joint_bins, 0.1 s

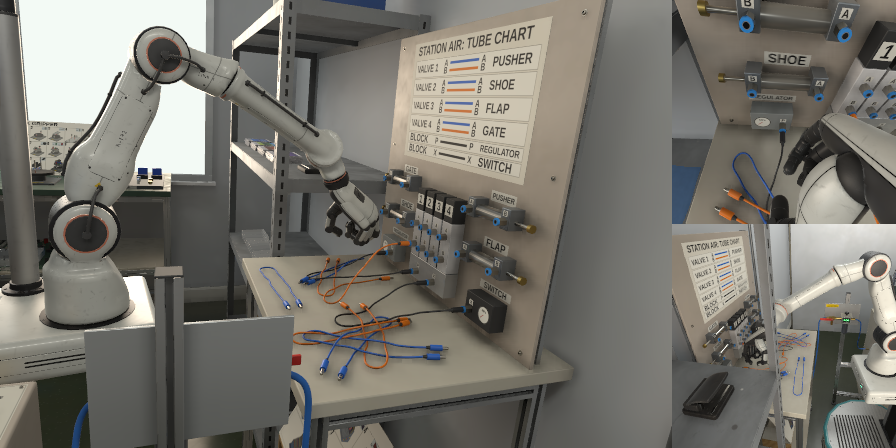R joints -3 17 103 -4 34 30, 702 96 957, 0 45 -89, 85 -48 -24, 17, tips 24 39 155, 25 94 157, 9 61 105, -14 57 93, -30 56 84. Torso joints 469. Base. Camera 74 -988 1311, 46 85 -24, 88 -46 8

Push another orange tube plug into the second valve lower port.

122 129 132 129 117 117 32 128 128 128 128 128 128 128 128 128 128 128 128 128 128 128 128 128 128 128
